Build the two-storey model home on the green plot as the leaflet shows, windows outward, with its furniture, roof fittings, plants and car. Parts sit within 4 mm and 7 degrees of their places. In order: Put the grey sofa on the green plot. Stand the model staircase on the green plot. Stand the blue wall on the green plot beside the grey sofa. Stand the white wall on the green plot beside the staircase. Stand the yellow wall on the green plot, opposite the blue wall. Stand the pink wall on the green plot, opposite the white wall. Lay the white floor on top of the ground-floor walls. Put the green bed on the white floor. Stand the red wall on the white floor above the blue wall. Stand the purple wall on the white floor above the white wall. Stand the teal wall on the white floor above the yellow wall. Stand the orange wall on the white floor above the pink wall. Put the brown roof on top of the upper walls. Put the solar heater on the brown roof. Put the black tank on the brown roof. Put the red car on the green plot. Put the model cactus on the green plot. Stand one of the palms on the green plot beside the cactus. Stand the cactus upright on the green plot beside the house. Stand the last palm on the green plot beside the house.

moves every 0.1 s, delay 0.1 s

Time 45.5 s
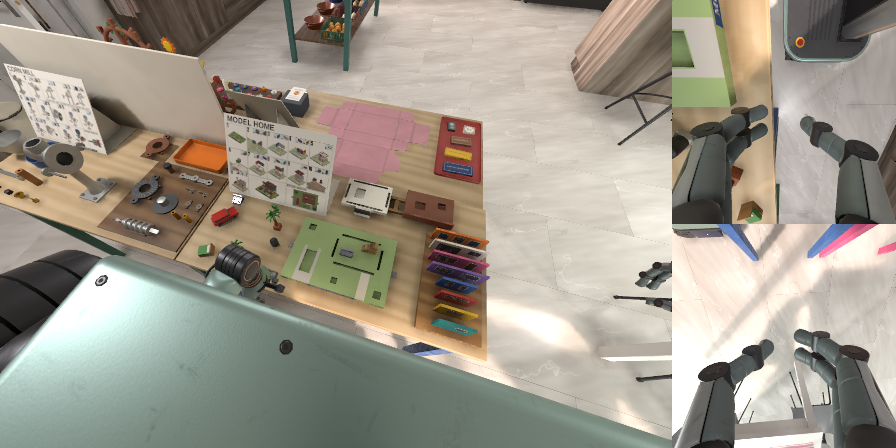C559 R681637286502600506530494595022t500480645i512519646m488519646e633586222 L448680297500600500466500406035t500527645i512475646m488474646e417617224

B491572501
B491571501
B491569501
B491568501
B492566500
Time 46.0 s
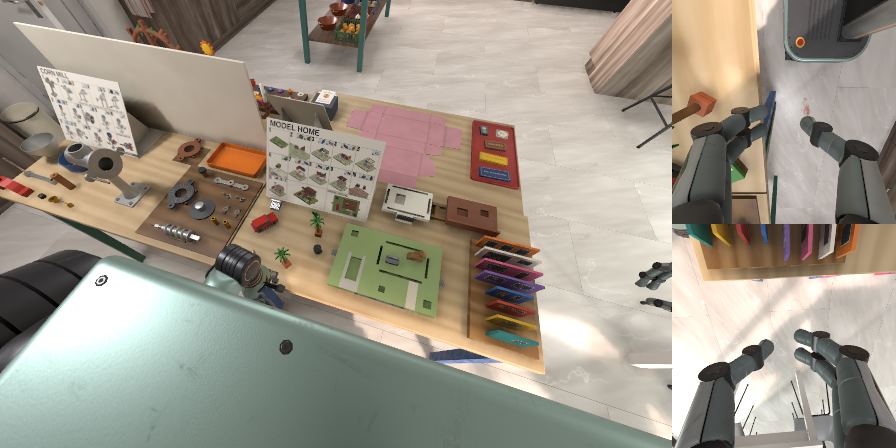C559 R681637286502600506530494595022t500480645i512519646m488519646e633586222 L448680297500600500466500406035t500527645i512475646m488474646e418617224

B493562500
B493558501
B493554501
B494547500
B495542500
